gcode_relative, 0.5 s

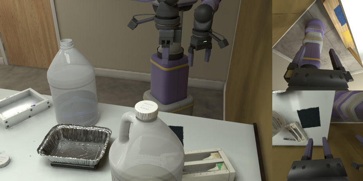R 336 -261 1119, 0 0 -100, -80 60 0, 26. L 225 -29 1015, 0 0 -100, 0 -100 0, 68. Camera 922 -674 1428, -76 41 -50, 48 88 -2

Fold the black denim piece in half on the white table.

T1 G91 G1 X0.5 Y-0.3 Z-46.8
T2 G91 G1 X0.2 Y0.2 Z-46.6
